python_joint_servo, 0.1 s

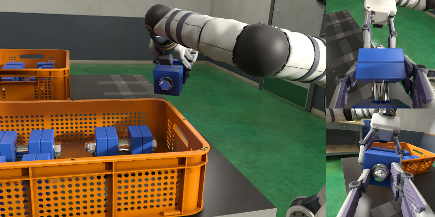R joints 100 5 127 57 125 70 -75, 493 149 191, -26 94 -21, 95 29 13, 38. L joints -40 112 -104 97 142 60 -57, 478 198 190, 21 -78 -59, -97 -26 1, 69. Torso joints 330. Camera 57 1042 363, 45 -84 -30, -87 -49 5
right.servo_j([1.749, 0.082, 2.212, 0.990, 2.174, 1.226, -1.308])
right.gripper.move(0.038)
left.servo_j([-0.690, 1.949, -1.817, 1.696, 2.474, 1.053, -0.988])
left.gripper.move(0.069)
torso.move(0.330)

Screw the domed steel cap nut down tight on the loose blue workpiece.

right.servo_j([1.757, 0.081, 2.211, 0.991, 2.164, 1.231, -1.789])
left.servo_j([-0.684, 1.950, -1.816, 1.696, 2.471, 1.058, -0.981])
left.gripper.move(0.060)
